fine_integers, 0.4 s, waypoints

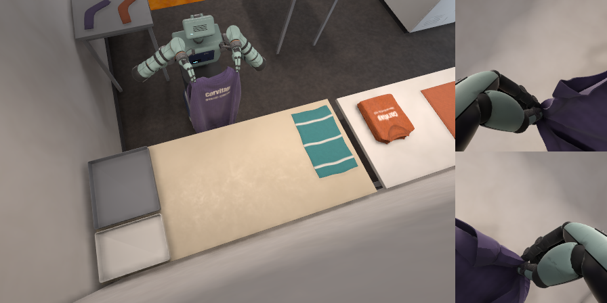R 530 -132 456, 66 6 -75, 75 7 66, 0, tips 16 37 103, 19 48 106, 5 43 104. L 531 121 457, 65 -7 -75, -75 8 -66, 0, tips 16 -43 102, 19 -52 107, 6 -41 103. Base. Camera 1303 -211 1430, -32 13 -94, 31 95 3
52954,-13193,45644,17277,18989,7169,0,1564,3743,10301,1932,4823,10607,517,4313,10356,53099,12146,45661,-17187,19110,-7163,0,1607,-4281,10157,1853,-5161,10703,625,-4135,10332,0,0,0

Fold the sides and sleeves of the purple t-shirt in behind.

52940,-13054,39247,17261,18744,7264,0,1784,6533,8532,1586,2452,9307,358,3508,9878,53196,12298,39287,-17070,18994,-7358,0,1759,-6623,8590,1615,-2293,9245,464,-3413,9840,-14,-53,5
